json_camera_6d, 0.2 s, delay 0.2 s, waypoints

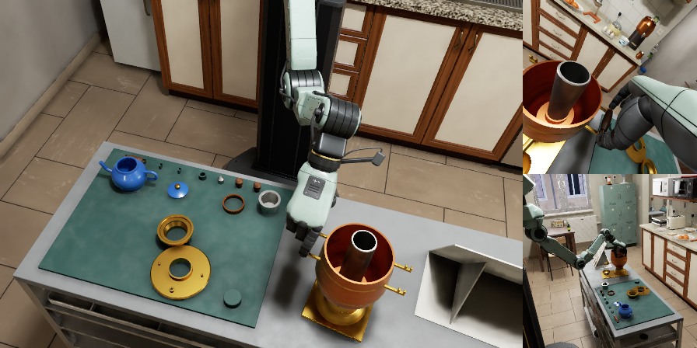R 105 132 1011, -4 65 76, -41 68 -60, 40, tips 20 16 149, 20 95 150, 8 54 75, -14 52 68. Base. Camera 1093, 4 -64 -77
{"arm": {"position": [0.105, 0.132, 1.011], "rotation": [0.911, 0.338, -0.235, -0.410, 0.685, -0.603], "gripper": 0.040, "thumb": [0.020, 0.016, 0.149], "index": [0.020, 0.095, 0.150], "middle": [0.008, 0.054, 0.075], "ring": [-0.014, 0.052, 0.068]}, "base": [0.000, 0.000, 0.000]}

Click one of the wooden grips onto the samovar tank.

{"arm": {"position": [0.104, 0.133, 1.014], "rotation": [0.906, 0.346, -0.242, -0.420, 0.681, -0.600], "gripper": 0.025, "thumb": [0.021, 0.028, 0.148], "index": [0.021, 0.084, 0.149], "middle": [0.008, 0.053, 0.076], "ring": [-0.014, 0.052, 0.068]}, "base": [0.000, 0.000, 0.001]}
